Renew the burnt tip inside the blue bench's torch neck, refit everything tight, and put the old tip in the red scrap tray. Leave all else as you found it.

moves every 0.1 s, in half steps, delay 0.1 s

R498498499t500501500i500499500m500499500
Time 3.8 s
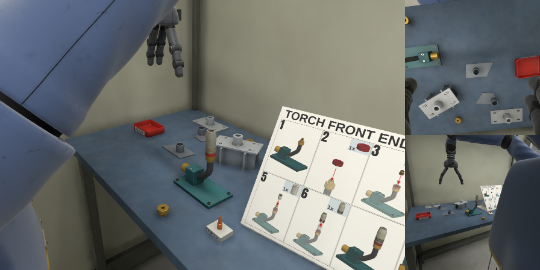C524 R473544480500600500450499587152t500408677i515590678m485590678e507458374

R504498488t500509500i500491500m500491500e503494490
R512498473t500512500i500488500m500488500e507478470
R523496453t500511500i500489500m500489500e510462447
R536496435t500508499i500490499m500490499e514454426
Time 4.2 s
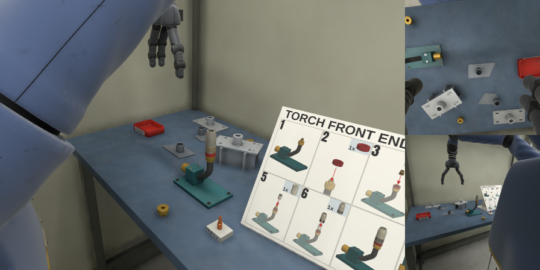C524 R475544476500600500450500587139t500418677i515580679m485580679e508455371

R544498421t500506499i500489499m500489499e512446409
R548498413t500506500i500489500m500489500e511446402
R550496409t500506500i500488500m500488500e526462403
R553496408t500507500i500487500m500487500e540484411
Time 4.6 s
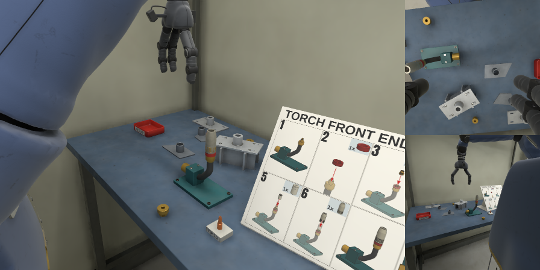C524 R485544459500600501450500587118t500426677i515567678m485567678e510444353

R551502412t500508500i500488500m500488500e548498417
R551510412t500509500i500488500m500488500e547504419
R547522416t500509500i500488500m500488500e545510427
R542536420t500509500i500488500m500488500e546518434
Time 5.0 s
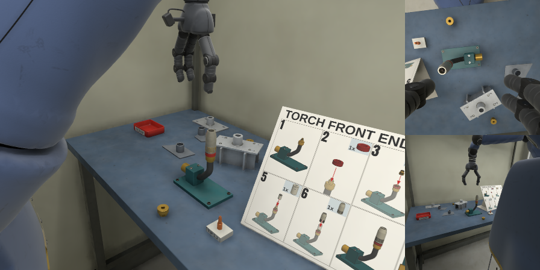C524 R498546440500600501450499587094t500436677i515552678m485552678e520442333

R534550436t500509500i500488500m500488500
R524564454t500510500i500488500m500488500
R513562475t500510500i500489500m500489500
R503550490498500499500t500512500i500495500m500495500
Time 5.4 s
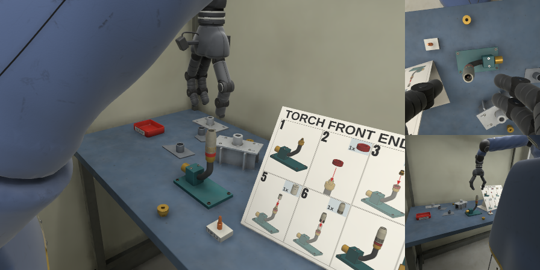C524 R505558427499600501450499587069t500447677i515538678m485538678e531447321

R498530499t500512500i500496500m500496500
R496510500t500512500
Rt500503499i500496499m500496499
Rt500514497i500488497m500488497
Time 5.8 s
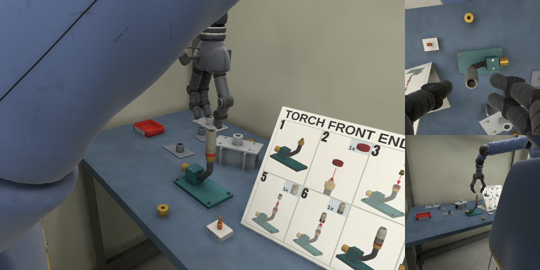C524 R505563427500600500451500587049t500461677i515533678m485533678e534451322

Rt500502500i500498500m500498500
Rt500512498i500493499m500493499
R496498503t500498502i500506502m500506502
R494496503t500498501i500505501m500505501
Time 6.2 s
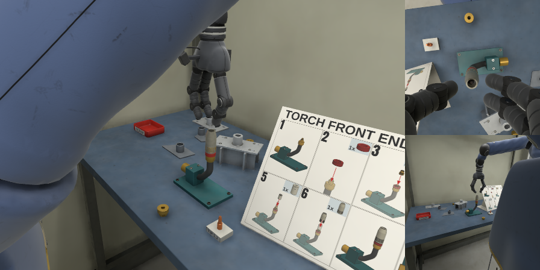C524 R506563427500600500450500587034t500470675i515526677m485526677e534451322

Re496496503
Rt500498500
hold
hold
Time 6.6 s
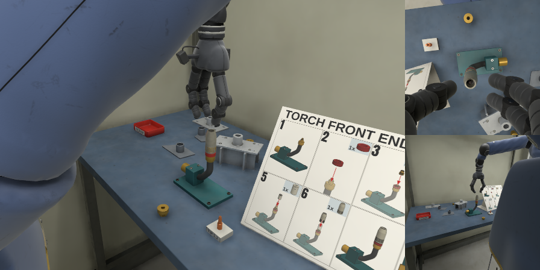C524 R505563427500600500450500587044t500466677i515532678m485532678e533450322

R504512500
R510524498
R510540498
R504550500
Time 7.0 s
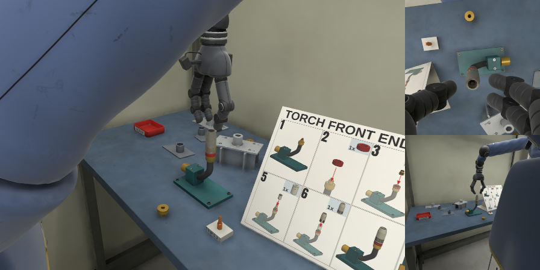C524 R507567427500600500450500587044t500466676i515532678m485532678e535452323

R498554499e517526518
R497550501
R495536502
R496526500
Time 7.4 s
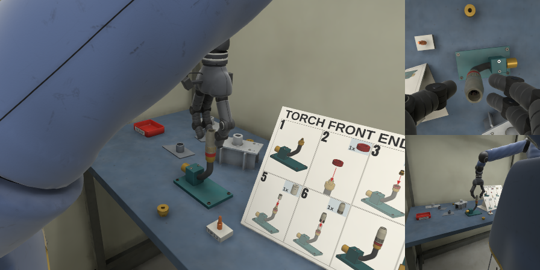C524 R507578427500600500450500587044t500466676i515532678m485532678e539457326

R498512499
hold
hold
Rt500504500i500496500m500496500
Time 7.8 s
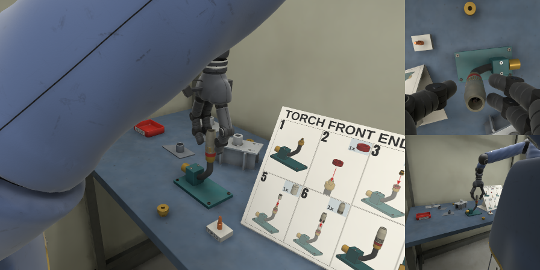C524 R507581426500600500451500587044t500466676i515532678m485532678e540459327

R496498503498500499500t500505500i500495500m500495500
Ri500495500m500495500
Rt500505500i500495500m500495500
Rt500504500i500495500m500495500
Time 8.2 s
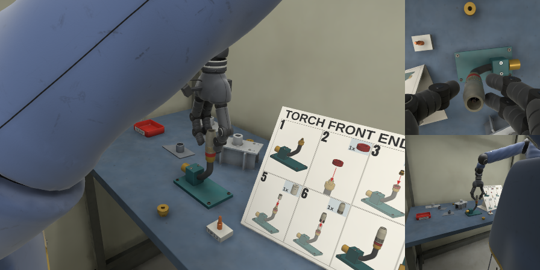C524 R507581427500600499451501587033t500471676i515527678m485527678e540459328

R498496499t500504500i500495500m500495500
Rt500504500i500495500m500495500
Rt500504500i500495500m500495500
Rt500504500i500495500m500495500
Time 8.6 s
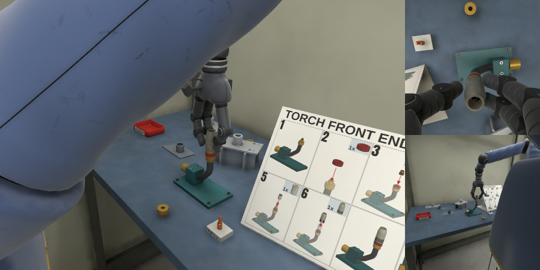C524 R507581426500600500451500587024t500476676i515522678m485522678e540459327

Rt500504500i500499500m500495500
Rt500504500i500501500m500501500
Rt500508497i500493497m500493497
Rt500516493i500485494m500486494
Rt500516493i500484494m500484494
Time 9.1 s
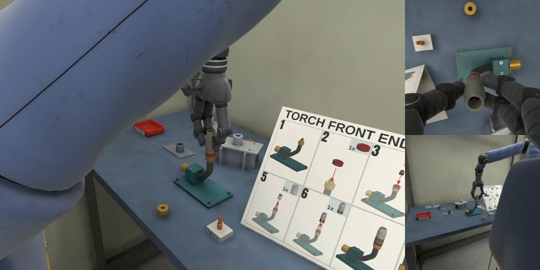C524 R507581426500600500451500587019t500479677i515521678m485520678e540459327

Rt500516493i500485495
Rt500516493m500485495
Rt500517492
Ri500485495m500484494
Rt500518492
hold
Rt500519492m500483494
Ri500484494m500483493
Rt500520491m500482493
hold
Rt500521491i500483494
hold
Rt500522490i500482493m500481492
Rm500480492
hold
R497492501t500523490
R497482501
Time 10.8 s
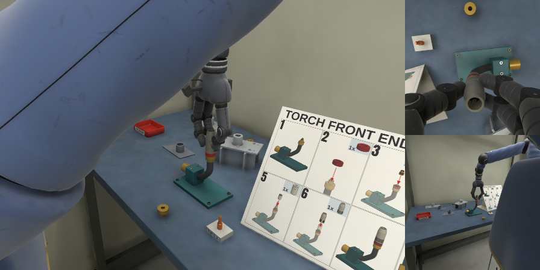C524 R507581427500600500450500587015t500480676i515518678m485518678e540459327

R497468501
R497450501
R496434500e477468479
R493428501e474464482
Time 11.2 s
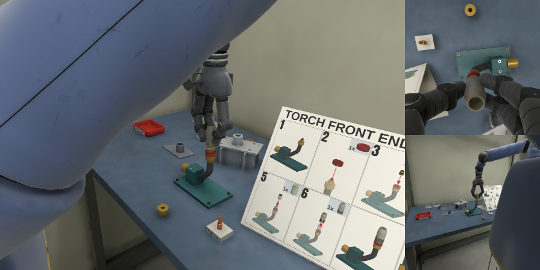C524 R508576427500600500451500587015t500481676i515518678m485519678e538456326

R482434504e473468490
R465452511
R441472517
R416488521
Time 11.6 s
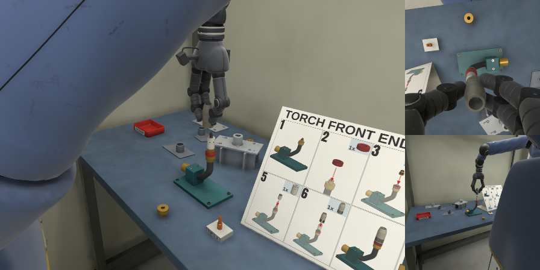C524 R504563427500600500450500587015t500481676i515518678m485519678e533449323

R401498525e477496547
R398502525e476496550
R399510524e478502554
R405524522e484512560
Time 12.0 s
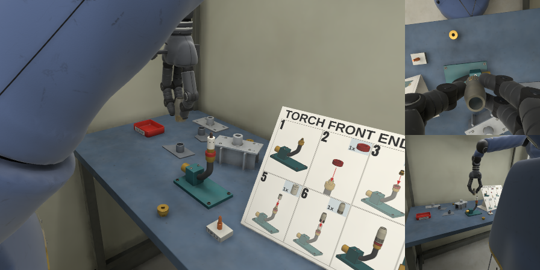C524 R485562432501600499450501587015t500481676i515518678m485519678e527447333

R415546520e493524564
R432566518e502534564
R451584512e510546562
R470594505502500501500e521554554
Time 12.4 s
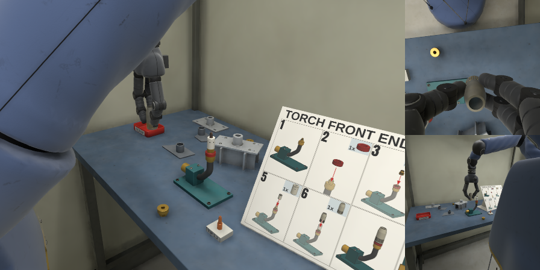C524 R467571436501600499451501587015t500481676i515518678m485519678e523451347

R486598501e527558548
R494600499e526560545
R498598499e523560542
R497592501e521558538
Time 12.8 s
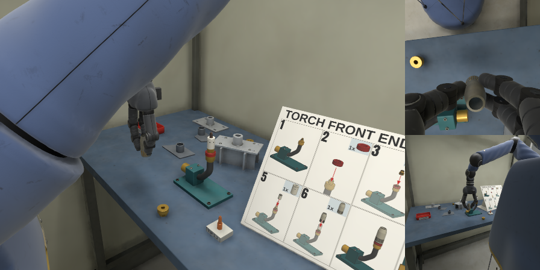C524 R463596437500600499451501587015t500481676i515517678m485519678e527465361

R496580498e518552534
R496560498e514540525
R496540498
R498528499
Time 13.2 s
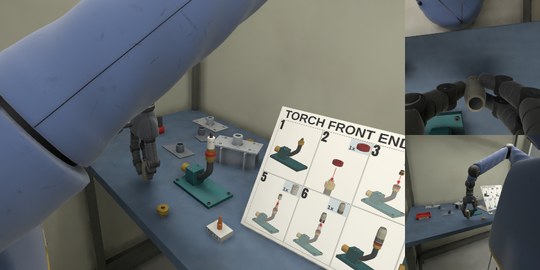C524 R463611437500600500451500587015t500481676i515517678m485519678e529473367

R499514502t500512495i500491496m500489496
R499504502t500501500i500499500m500499500
Rt500499500i500501500m500501500
Rt500498500i500503500m500503500
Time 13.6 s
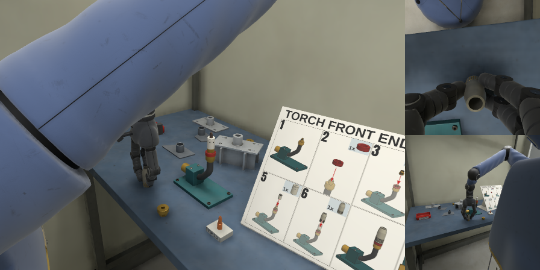C524 R463615437500600500451500587016t500480676i515518678m485519678e530476369

Rt500497500i500504500m500504500
Rt500492500i500509500m500508500
Rt500488500i500515500m500512500
Ri500511500m500509500
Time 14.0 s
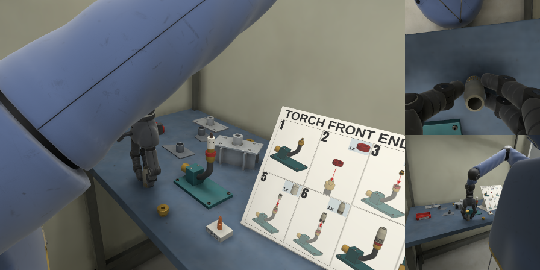C524 R463615437500600500451500587029t500474677i515524678m485525678e530476369

Rt500495500i500506500
Ri500501500
hold
hold
R498478499
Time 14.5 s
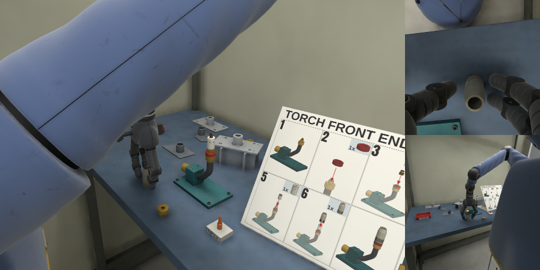C524 R463615437500600500451500587044t500466677i515533678m485533678e530476369

R498454499
R497430501e492458469
R497418501e486450463
R496406503e484446458
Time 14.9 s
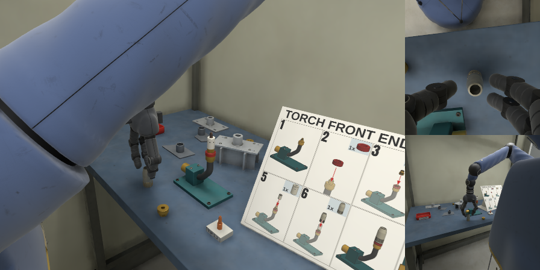C524 R463604436500600500451500587044t500466677i515533678m485533678e529471365

R499402502t500504500i500496500m500495500e485448456
R504398500t500505500i500495500m500494500e487448452
R515402497t500505500i500495500e490452447
R535410494t500502500i500498500e495458441
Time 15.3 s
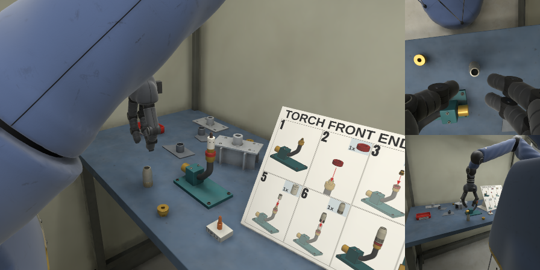C524 R464583436500600500451500587036t500470676i515529678m485528678e526459355

R554422488t500505499i500496499m500496499e502466436
R571440481t500501500i500498500m500499500e512476434
R584462479i500499500e519488438
R591480478m500501500e525498443
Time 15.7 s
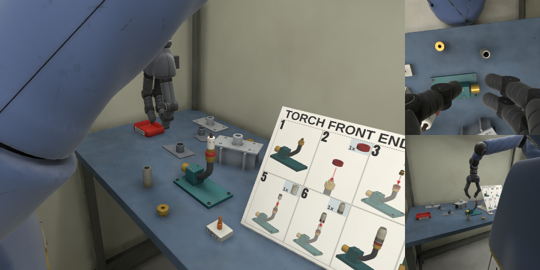C524 R477568433500600501450500587030t500473676i515526678m485525678e527451340

R594492477e525504448
R591498478t500499500e523506453
R585500480e521508459
R567510484e520512470
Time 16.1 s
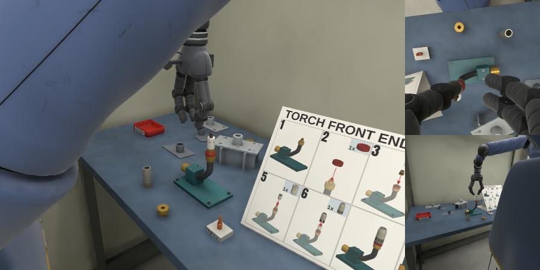C524 R500567428499600500451500587032t500472676i515526678m485526678e534451326

R548526487
R525544495
R507554499
R497548501
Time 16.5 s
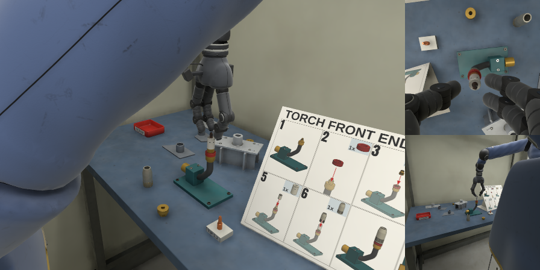C524 R508574426500600500451500587032t500472676i515526678m485526678e537455324

R496534500e511516513
R496516500
hold
hold
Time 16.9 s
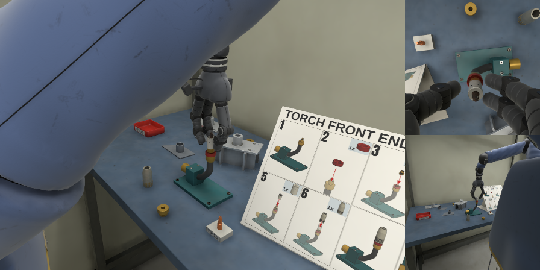C524 R507580426500600500451500587032t500472676i515526678m485526678e540458327

Rt500504500i500496500m500496500
Rm500495500
Rt500504500i500495500m500495500
Rt500504500i500495500m500495500
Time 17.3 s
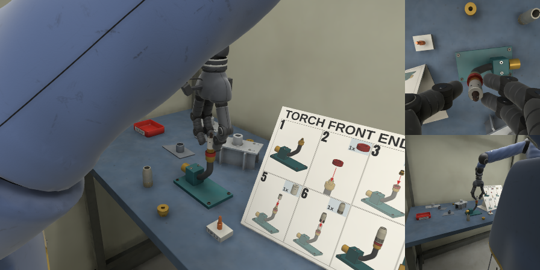C524 R508580426500600500451500587024t500476676i515523678m485522678e540458327

Rt500504500i500495500m500495500
Rt500504500i500495500m500495500
Rt500504500i500495500m500495500
Rt500504500i500495500m500495500
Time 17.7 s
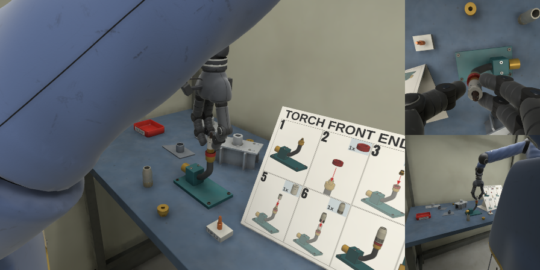C524 R508580426500600500451500587015t500480676i515518678m485517678e540458327

Rt500504500i500495500m500495500
Rt500504500i500495500m500500499
Rt500501499i500499499m500498499
Rt500504498i500497498m500496498
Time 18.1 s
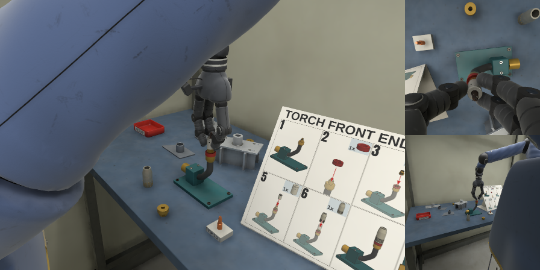C524 R507580426500600500451500587010t500483677i515514679m485516678e540458327

Rt500502499i500498499
Rm500496499
Rt500502499
hold
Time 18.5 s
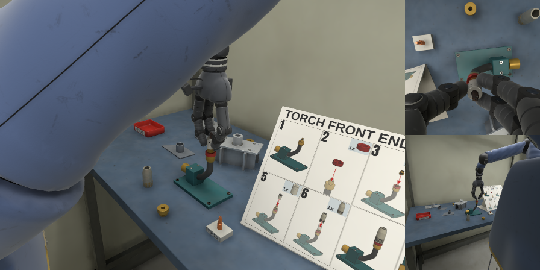C524 R507580426500600500451500587010t500483676i515515678m485515678e540458327

Rt500503499
R498496499
R497488501i500497499
R497476501
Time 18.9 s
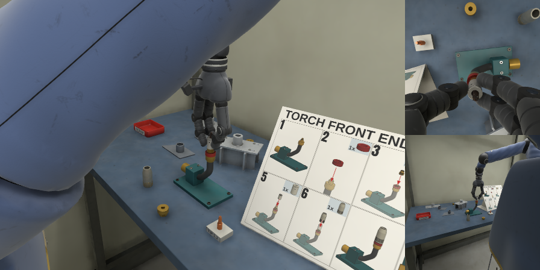C524 R508580426500600500451500587009t500483676i515515678m485515678e540458327

R497462501
R497452501
R490442506t500503499e478472491
R484440514e470470500
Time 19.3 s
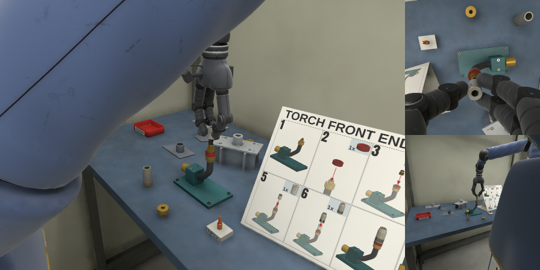C524 R508572426500600500451500587009t500483676i515514678m485515678e538455324

R465454531e471478525
R446478546e474492550
R432492561t500504499m500496499e472498571
R423498568e468502578
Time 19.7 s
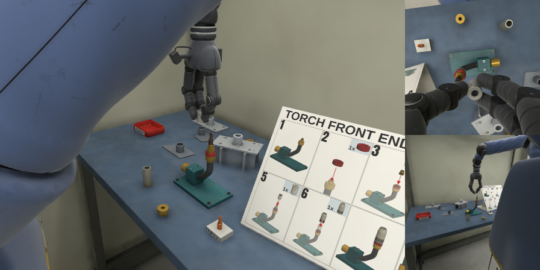C524 R497564435500600500451500587009t500483676i515514678m485515678e529450333

R419500572e466504582
R420502571i500496498e464508581
R422512567e467514580
R425528565e469522581
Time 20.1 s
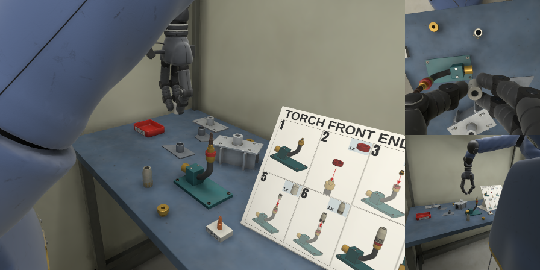C524 R482564449501600499451501587009t500483676i515514678m485515678e522450346

R435550558e479534579
R449572545i500498499e493546573
R464590529e508554561
R481598515e519558549
